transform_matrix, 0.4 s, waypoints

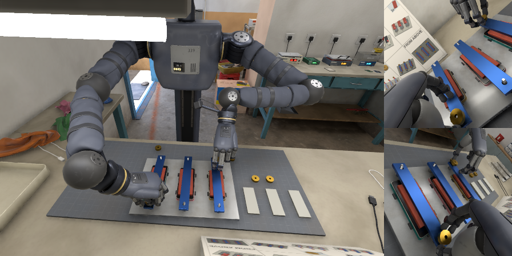R 616 -67 63, 0 0 -100, -48 88 0, 25, tips 15 25 124, 24 64 125, 6 67 125, -10 40 66, -21 39 60. L 457 138 65, 3 0 -100, -99 10 -3, 45, tips 13 -14 124, 23 -74 125, 6 -74 125, -10 -40 66, -22 -39 59. Base. Camera 899 57 533, -80 -2 -60, -4 100 2
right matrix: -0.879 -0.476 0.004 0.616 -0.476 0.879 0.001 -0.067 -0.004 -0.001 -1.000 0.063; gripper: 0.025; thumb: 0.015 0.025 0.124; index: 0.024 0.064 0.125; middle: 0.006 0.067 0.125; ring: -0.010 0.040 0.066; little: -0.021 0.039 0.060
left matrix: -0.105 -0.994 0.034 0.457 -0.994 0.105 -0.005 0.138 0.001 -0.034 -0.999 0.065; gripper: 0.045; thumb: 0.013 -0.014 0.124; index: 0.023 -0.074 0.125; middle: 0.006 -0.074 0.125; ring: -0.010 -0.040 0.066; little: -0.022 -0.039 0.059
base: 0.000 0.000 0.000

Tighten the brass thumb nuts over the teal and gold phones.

right matrix: -0.937 -0.351 0.004 0.617 -0.351 0.937 -0.001 -0.066 -0.003 -0.002 -1.000 0.062; gripper: 0.020; thumb: 0.015 0.026 0.124; index: 0.024 0.064 0.126; middle: 0.006 0.059 0.125; ring: -0.010 0.041 0.066
left matrix: -0.105 -0.994 0.034 0.478 -0.994 0.105 -0.005 0.140 0.001 -0.035 -0.999 0.064; gripper: 0.035; thumb: 0.013 -0.024 0.124; ring: -0.010 -0.040 0.065; little: -0.021 -0.039 0.059
